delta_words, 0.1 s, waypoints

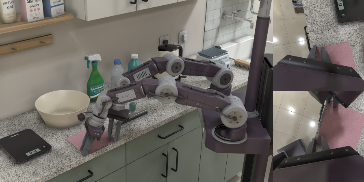R -104 945 1473, -16 96 -22, -95 -9 30, 22. L -223 944 1373, -38 93 -3, -30 -9 95, 21. Camera 1841, 0 43 90, 100 0 0

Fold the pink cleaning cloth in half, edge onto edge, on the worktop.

R left 4 down 4 away 2 tipaway 0 close 14 L left 1 down 4 away 3 tipright 1 close 13
